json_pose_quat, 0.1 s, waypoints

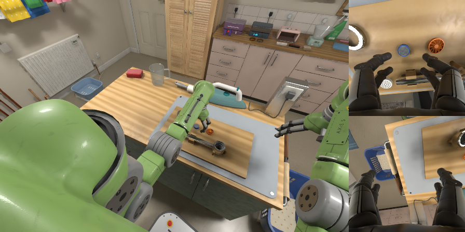R 610 -168 235, 1 1 -100, 0 100 1, 126, tips 18 -74 147, 18 74 147, -18 74 147, -18 -74 147. L 565 238 64, -1 -1 -100, 2 -100 1, 65, tips 18 41 146, 18 -41 146, -18 -41 147, -18 40 146. Base. Camera 97 47 724, 52 39 -76, 60 -80 0
{"right": {"position": [0.610, -0.168, 0.235], "rotation": [0.006, 0.000, 1.000, 0.005], "gripper": 0.126, "thumb": [0.018, -0.074, 0.147], "index": [0.018, 0.074, 0.147], "middle": [-0.018, 0.074, 0.147], "ring": [-0.018, -0.074, 0.147]}, "left": {"position": [0.565, 0.238, 0.064], "rotation": [0.003, 1.000, 0.008, -0.004], "gripper": 0.065, "thumb": [0.018, 0.041, 0.146], "index": [0.018, -0.041, 0.146], "middle": [-0.018, -0.041, 0.147], "ring": [-0.018, 0.040, 0.146]}, "base": [0.000, 0.000, 0.000]}

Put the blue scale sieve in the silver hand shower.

{"right": {"position": [0.610, -0.169, 0.235], "rotation": [0.007, 0.000, 1.000, 0.006]}, "left": {"position": [0.569, 0.246, 0.051], "rotation": [0.001, 1.000, 0.025, -0.001], "gripper": 0.066, "thumb": [0.018, 0.041, 0.147], "middle": [-0.018, -0.041, 0.146], "ring": [-0.018, 0.041, 0.146]}}
